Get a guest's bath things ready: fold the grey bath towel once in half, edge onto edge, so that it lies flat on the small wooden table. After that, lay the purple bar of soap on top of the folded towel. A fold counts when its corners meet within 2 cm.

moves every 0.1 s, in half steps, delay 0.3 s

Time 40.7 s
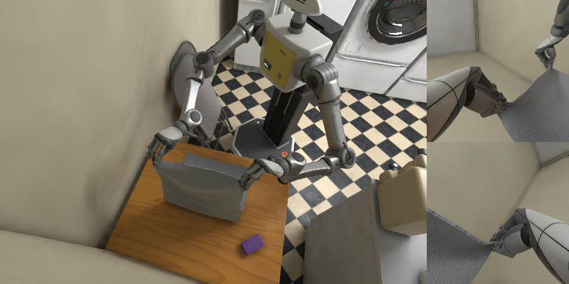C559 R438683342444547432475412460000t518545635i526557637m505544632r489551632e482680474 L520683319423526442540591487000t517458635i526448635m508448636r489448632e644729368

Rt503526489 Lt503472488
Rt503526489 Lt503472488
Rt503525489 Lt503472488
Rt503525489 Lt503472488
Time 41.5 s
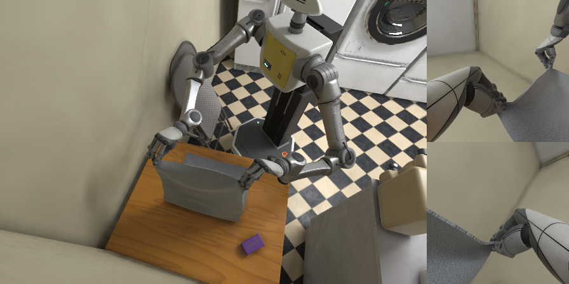C559 R438683342444547432475412460000t518545634i526557637m505544632r489551632e482680474 L520683319423526442540591487000t517458635i526448635m508448636r489448632e644729368

Rt503525489 Lt503472488
Rt503525489 Lt503472488
Rt503525489 Lt503472488
Rt503525489 Lt503472488
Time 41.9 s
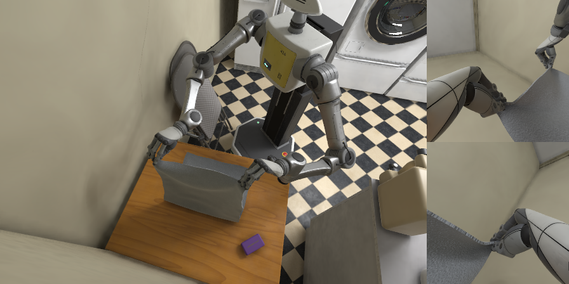C559 R438683342444547432475412460000t518545634i526557637m505544632r489551632e482680474 L520683319423526442540591487000t517458635i526448635m508448636r489448632e644729368

Rt503525489 Lt503472488
Rt503525489 Lt503472488
Rt503525489 Lt503472488
Rt503525489 Lt503472488
Rt503525489 Lt503472488
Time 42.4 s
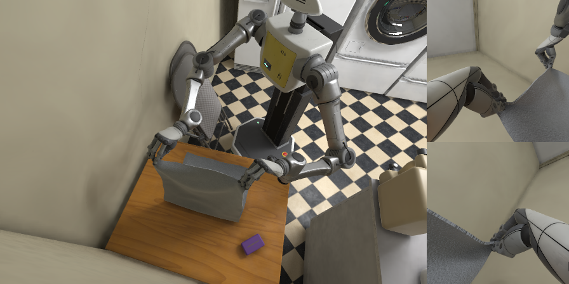C559 R438683342444547432475412460000t518545634i526557637m505544632r489551632e482680474 L520683319423526442540591487000t517458635i526448635m508448636r489448632e644729368

Rt503525489 Lt503472488
Rt503525489 Lt503472488
Rt503525489 Lt503472488
Rt503525489 Lt503472488
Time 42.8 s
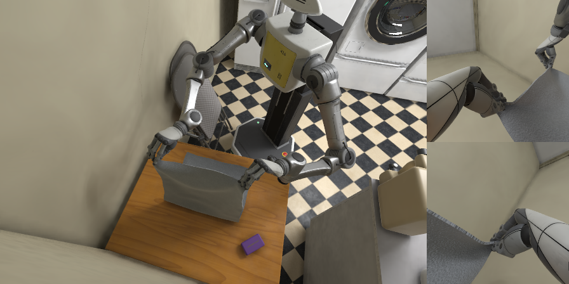C559 R438683342444547432475412460000t518545634i526557637m505544632r489551632e482680474 L520683319423526442540591487000t517458635i526448635m508448636r489448632e644729368

Rt503525489 L502498504t503472488
R502516506t503525489 L502518504t503472488
R502544506t503525489 L502546504t503472488
R502574504t503525489 L501574502t503472488
R500592504t503526489 L501594502t503472488
R504600516501500497500t503526489 L503602514504496498500t503472488
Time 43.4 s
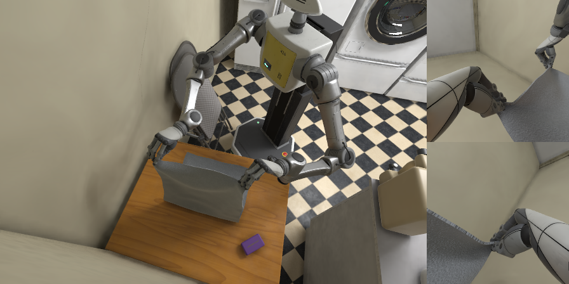C559 R438684342444547432475412460000t518545634i526557637m505544632r489551632e482681474 L520684319423526442540591487000t517458635i526448635m508448636r489448632e643731369

R508596531506500493500t503525488 L508600529511494495500t503472488
R514588550509500490500t503525488e480544541 L513588549520490492500t503472488
R518580566513500488500t503525488e467540557 L516578565525486488500t503472488
R520576574516502487500t503526489e466538566 L519572572529484486500t503472488e587460486
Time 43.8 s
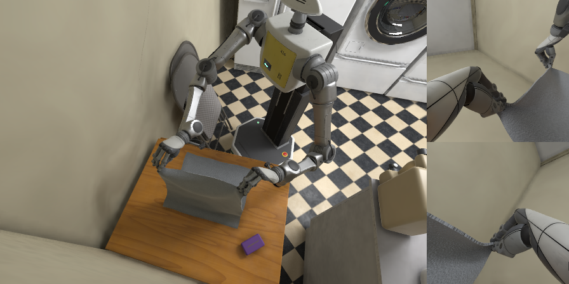C559 R438700342444547432475412460000t518545635i526557637m505544632r489551632e486690473 L520700319423526442540591487000t517458635i526448635m508448636r489448632e634749387

R520574574515502485500t503526489e470536564 L519572572529482486500t503472488i495514494e573458479
R519576572515502485500t503526489e475534560 L519574572531482485500t503472488
R517578573517502484500t503526489e479530558 L519574572531484485500t503472488
R517578573517502484500t503526489e482528557 L519574572531484485500t503471488
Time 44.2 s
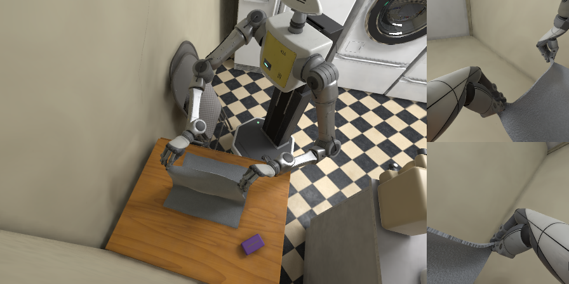C559 R441719353447556436468417454000t518545634i526557637m505544632r489551632e480699485 L523720329430540440547588504000t517458635i526448635m508448636r489448632e647748393

R517576573515502485500t503525488e485524554 L518574570531484485500t503471488
R517576573515502485500t503525488e487522553 L516574571531484485500t503471488
R519576572515502485500t503525488e490522549 L516572571531484485500t503471488
R517574569516502487500t503525489e493522546 L517570567526484485500t503471488i502516493
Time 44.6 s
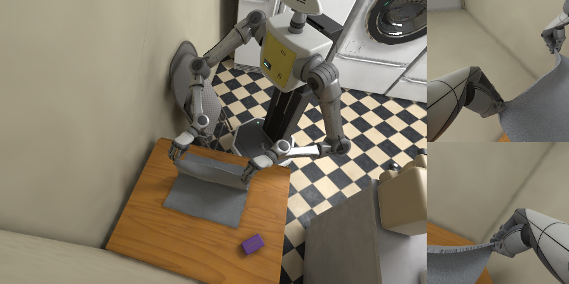C559 R446736368453568443459427446000t518545634i526557637m505545632r489551632e475706499 L528736344442559443553580529000t517459635i519447635m507451635r489448632e655746395

R515568563514502488500t503525489e495518541 L516566560523488486500t503471488
R513562553511502491500t503526489e498516533 L514560550520492490500t503471488
R512554545508500493500t503526489e502516525 L511552543514494492500t503471488
R513548536508500494500t503526488 L511546537510496494500t503472488
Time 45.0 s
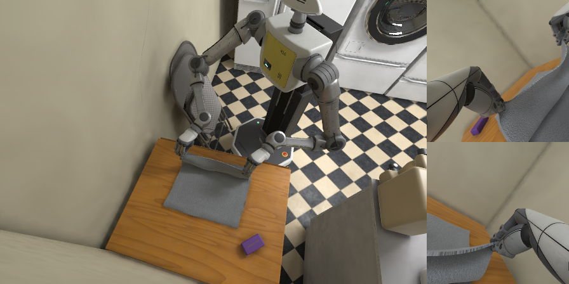C559 R450753383461578452451438439000t518545634i526557636m505544632r489551632e473711510 L532753359455576452555565552000t517459635i519446635m507450635r489448632e654751405

R508540531507500495500t503525488 L509542533507498495500t503472488
R507538527505500496500t503525488 L509538527505500496500t503472488
R506534526505500496500t503525489 L508536525505500496500t503472488
R506522519t503525489 L505522517503500497500t503472488
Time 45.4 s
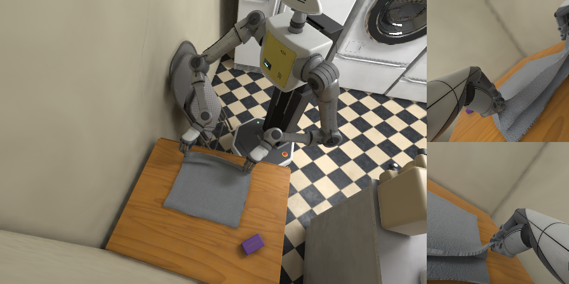C559 R453766394465584458446446435000t518545634i526557637m505545632r489551632e473714516 L536766369464584459556554563000t517458635i521445636m507450636r489448632e654753414

R504508509t503525489 Lt503472488
Rt503525489 L501500502t503472488
Rt503525489 Lt503472488
Rt503525489 Lt503472488
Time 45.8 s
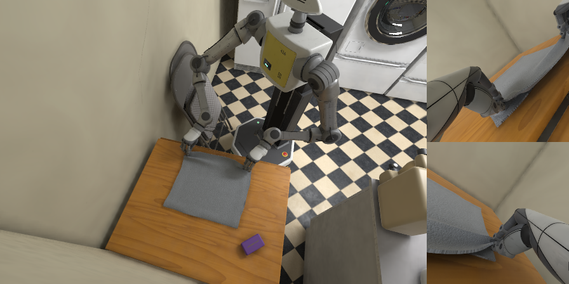C559 R454775400468587461445450433000t518545634i526557636m505544632r489551632e474718520 L537775375467586462557550565000t517458635i521445636m507450636r489448632e655754419

Rt503525489 Lt503472488
Rt503525489 Lt503472488
R502498499t503525489 L503500501t503472488
R501500497t503525489 Lt503472488
Rt503525489 Lt503472488
R501498502t503525489 Lt503472488
Rt503525489 Lt503472488
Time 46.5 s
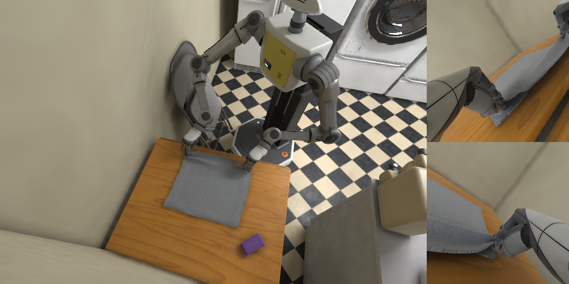C559 R455775400468587462445450433000t518545634i526557636m505544632r489551632e474718520 L537775375467587462557550565000t517458635i521445636m507450636r489448632e656754419

R499492498498500501500t503525489 L499492498498504501500t503472488
R497474486496500502500t503525489e495488487 L498474484497512503500t503472488
R494452474493500505500t503525489e492480481 L494454470496520506500t503472488
R493436466492500507500t503525489e493476477 L493438457495526509500t503472488
R490428461490500508500t503525489e493476473 L490428450491528510500t503472488
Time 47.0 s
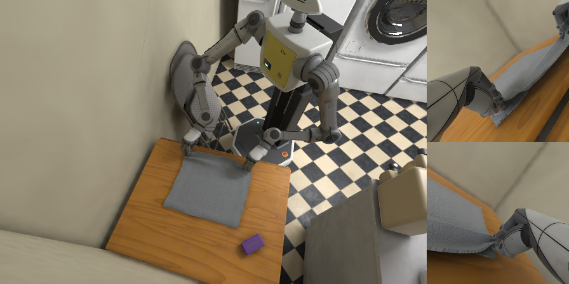C559 R455775399468587462445450433000t518545634i526557636m505544632r489551632e474718519 L537775375467587462558550565000t517458635i521445636m507450636r489448632e656754418

R486424456489500509500t503525489e495476467 L490424448487526512500t503472488
R484424450489500511500t503525489e498476464 L487424447483522511500t503472488
R484420446487498512500t503525489e502476458 L485424443479516513500t503472488
R485418441486498512500t503525489e506476452 L485424441476510514500t503472488
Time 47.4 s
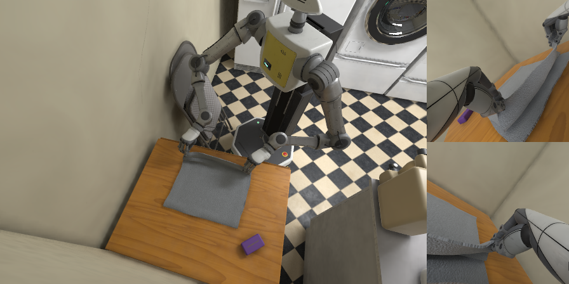C559 R452763392464583457447444436000t518545634i526557636m505545632r489551632e472713515 L535763367456583466565556551000t517458635i521445636m507450636r489448632e661746402

R482420440486498512500t503525489e508476451 L484424440475506517500t503472488
R481420439486498512500t503525489e512480445 L484426440475504517500t503472488
R481420439486498514500t503525489e514476445 L484428440475504517500t503472488
R481420439485500515500t503525489e518474443 L482426440473504518500t503471488
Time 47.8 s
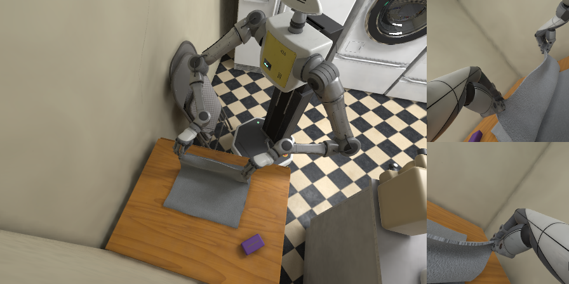C559 R448747380458576450453435441000t518545634i526557636m505545632r489551632e472708506 L531747354444573461565568534000t517459635i522445636m507450635r489448632e662738390

R483420438484500513500t503525489e522472443 L485428441472504516500t503471488
R484420440486498512500t503525489 L484426440472504516500t503471488
R482420440486498512500t503525489 L484426440475504517500t503471488
R482420440486498512500t503525489 L482428440475504517500t503471488
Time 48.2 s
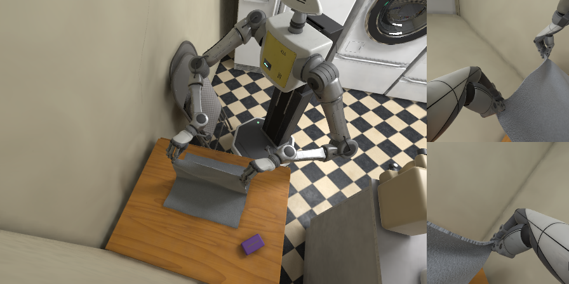C559 R444732367453568444459426446000t518545634i526557636m505545632r489551632e475702495 L527733342436560452558579521000t517459635i522445636m507450635r489448632e657740388

R481420439486498514500t503525489 L482428440474504515500t503471488
R482430440486498514500t503525489 L484436440476504514500t503471488
R484464446489498509500t503525489 L486464445483502511500t503471488
R489498461493500505500t503525489 L488498460490500508500t503471488
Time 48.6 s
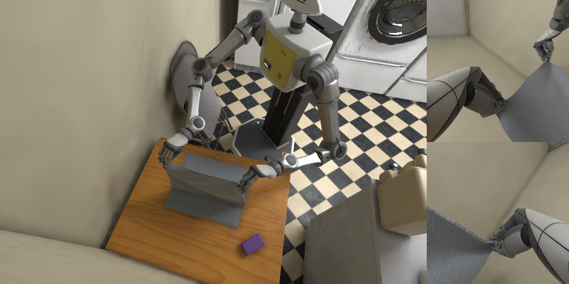C559 R439713352447556436467417455000t518545634i526557637m505545632r489551632e480696483 L523715327428540444548588501000t517459635i522445636m507450635r489448632e646745387

R497524488t503525489e553492455 L496530484t503471488
R505544517502500499500t503525489 L503548512502498499500t503471488
R510554546507502495500t503525489 L511552539510498494500t503471488
R516558560509502490500t503525489 L514550555515498489500t503471488
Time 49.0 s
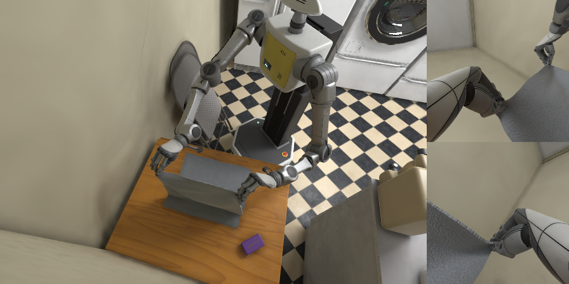C559 R435706339444547432474412460000t518545634i526557637m505545632r489551632e493690467 L519708315424527441541591489000t517459635i522445636m507450635r489448632e630750388

R519556563511502489500t503525489 L516550556519496488500t503471488
R520552559510500492500t503525489 L517548551519496488500t503471488
R517544547508500493500t503525489 L514540544515498489500t503471488
R512532534506500493500t503525489e483510527 L509530533512498493500t503471488
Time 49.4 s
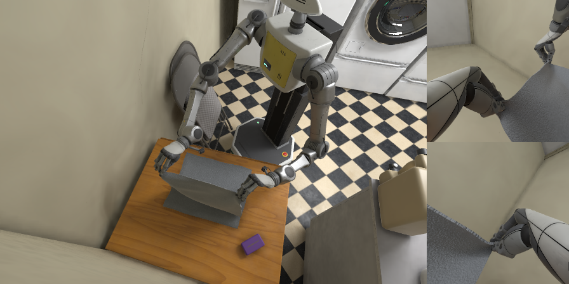C559 R437717345445552434470414457000t518545634i526557637m505545632r489551632e487693474 L520719320426533442544590495000t517459635i522445636m507450635r489448632e634754395

R506518519t503525489 L505514517t503471488
Rt503525489 Lt503471488
Rt503525489 L501500502499502498500t503471488
Rt503525489 Lt503471488
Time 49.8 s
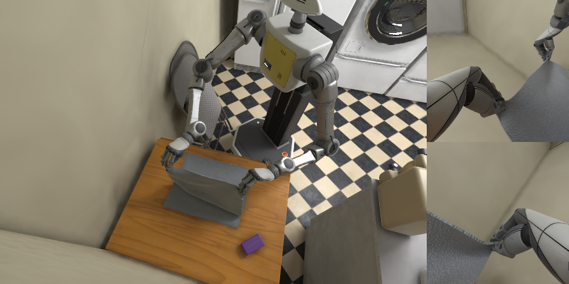C559 R441727355448559438465419453000t518545634i526557637m505545632r489551632e480697484 L524728329430545445550586506000t517459635i522445636m507450635r489448632e645751397

Rt503525489 Lt503471488
Rt503525489 L502496504t503471488
Rt503525489 Lt503471488
R502496506t503525489 L502494504t503471488
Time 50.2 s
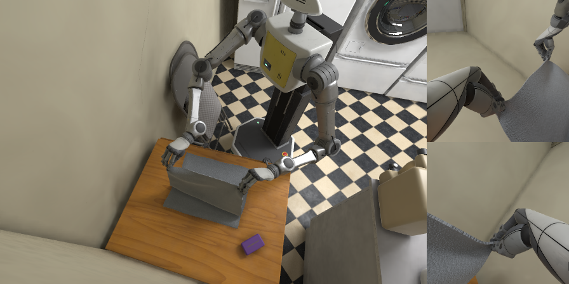C559 R441728356449559438465419452000t518545634i526557637m505545632r489551632e479697484 L524729330430546445551586506000t517459635i522445636m507450635r489448632e646751396

Rt503525489 Lt503471488
Rt503525489 L500496504t503471488
Rt503525489 Lt503471488
Rt503525489 Lt503471488
Rt503525489 Lt503471488
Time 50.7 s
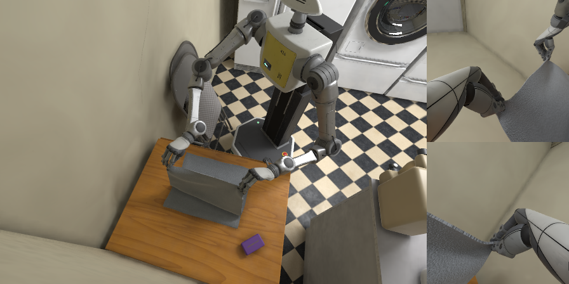C559 R441727356449559438465419452000t518545634i526557637m505545632r489551632e479697485 L524729330430546445551586506000t517459635i522445636m507450635r489448632e646750396

Rt503525489 Lt503471488
Rt503525489 Lt503471488
Rt503525489 Lt503471488
Rt503525489 Lt503471488
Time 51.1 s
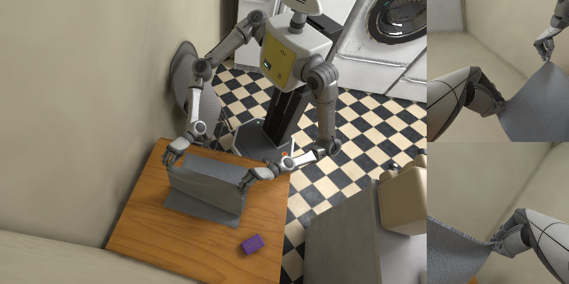C559 R441727356449559438465419452000t518545634i526557637m505545632r489551632e479697485 L524729330430546445551586506000t517459635i522445636m507450635r489448632e646750396

Rt503525489 Lt503471488
Rt503525489 Lt503471488
R498482496498500501500t503525489 L500482496496500502500t503471488
R495464489497500503500t503525489 L497462486493500505500t503471488
R493442477494500507500t503525489 L495440476490502506500t503471488
R492428469492500507500t503525489 L492426469487504510500t503471488
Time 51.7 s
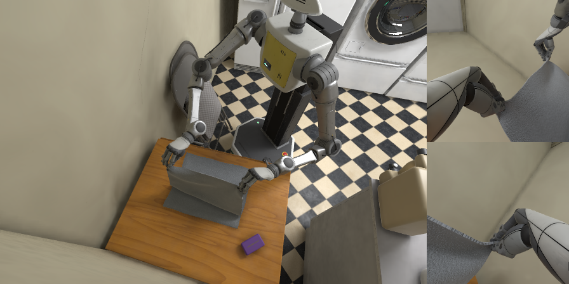C559 R441727356449559438465419452000t518545634i526557637m505545632r489551632e479697485 L524729330430546445551586506000t517459635i522445636m507450635r489448632e646750396

R492418464490498508500t503525489 L490416465483504511500t503471488
R491418467490498508500t503525489e520462459 L489414463483502511500t503471488
R490418471490500508500t503525489e522462459 L492414469486502508500t503471488
R492420475492500507500t503525489e522462463 L493418473488502507500t503471488
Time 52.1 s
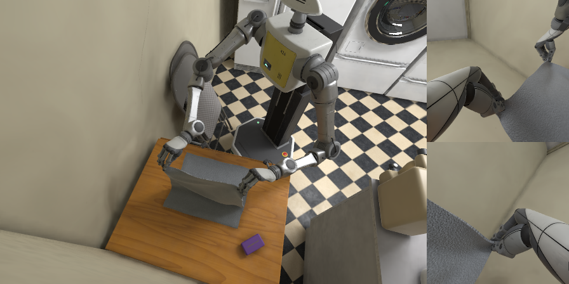C559 R439715350446554435469416456000t518545634i526557637m505545632r489551632e481693480 L522716324427537443546589498000t517459635i522445636m507450635r489448632e643749391

R496424480t503525489 L494422481492500506500t503471488
R498426486t503525489 L494426485495500504500t503471488
R497436493498500501500t503525489 L497436493t503471488
R499448498t503525489 L500448496t503471488
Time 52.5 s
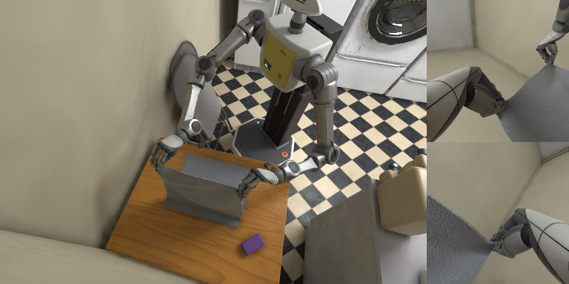C559 R436698343444548432474412460000t518545634i526557637m505545632r489551632e484685473 L519698316424527441541590489000t517459635i522445636m507450635r489448632e637744381

R501468502t503525489 L501466497t503471488
R502484504t503525489 Lt503471488
Rt503525489 Lt503471488
Rt503525489 Lt503471488
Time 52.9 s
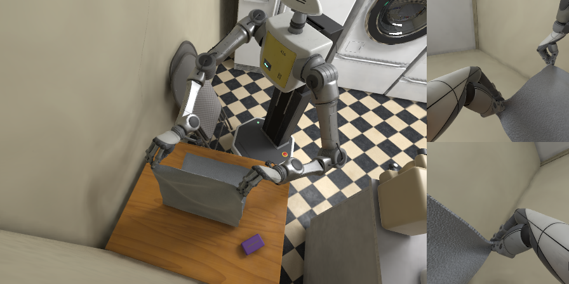C559 R436687340444547432474412460000t518545634i526557637m505545632r489551632e485679471 L519686314424526441540591488000t517459635i522445636m507450635r489448632e638735371

Rt503525489 Lt503471488
Rt503525489 L502496504t503471488
Rt503525489 Lt503471488
R503496507t503525489 Lt503471488
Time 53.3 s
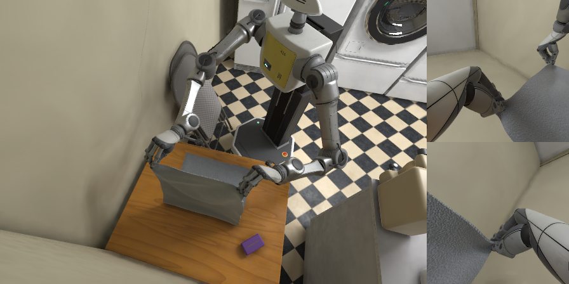C559 R435686340444547432474412461000t518545634i526557637m505545632r489551632e485679471 L519686314424526441540591488000t517459635i522445636m507450635r489448632e638734370

Rt503525489 Lt503471488
Rt503525489 Lt503471488
Rt503525489 Lt503471488
R504496505t503525489 Lt503471488
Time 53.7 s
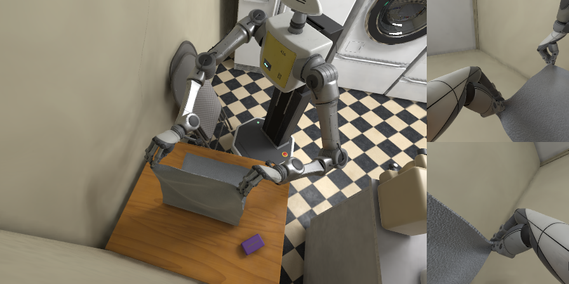C559 R436686340444547432474412460000t518545634i526557637m505545632r489551632e485679471 L519686314424526441540591488000t517459635i522445636m507450635r489448632e638734370

Rt503525489 Lt503471488
Rt503525489 Lt503471488
Rt503525489 Lt503471488
Rt503525489 Lt503471488
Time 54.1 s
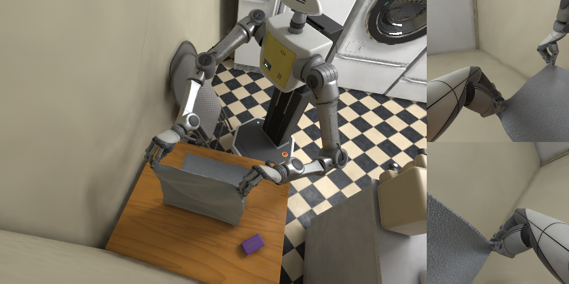C559 R436686340444547432474412460000t518545634i526557637m505545632r489551632e485679471 L519686314424526441540591488000t517459635i522445636m507450635r489448632e638734370

Rt503525489 Lt503471488
Rt503525489 Lt503471488
Rt503525489 Lt503471488
Rt503525489 Lt503471488
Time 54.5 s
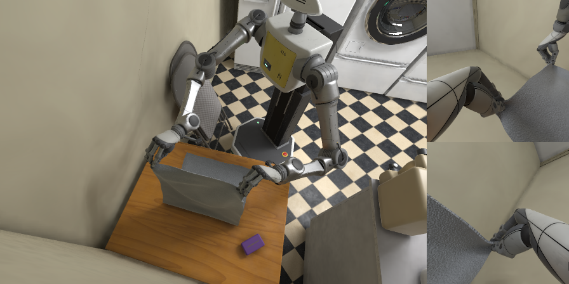C559 R436686340444547432474412461000t518545634i526557637m505545632r489551632e485679471 L519686314424526441540591488000t517459635i522445636m507450635r489448632e638734370

Rt503525489 Lt503471488
Rt503525489 Lt503471488
Rt503525489 Lt503471488
Rt503525489 Lt503471488
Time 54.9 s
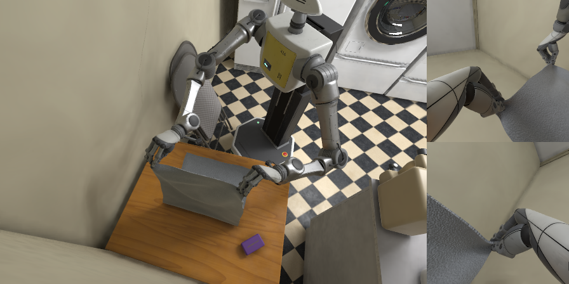C559 R436686340444547432474412461000t518545634i526557637m505545632r489551632e485679471 L519686314424526441540591488000t517459635i522445636m507450635r489448632e638734370

Rt503525489 Lt503471488
Rt503525489 Lt503471488
Rt503525489 Lt503471488
Rt503525489 Lt503471488
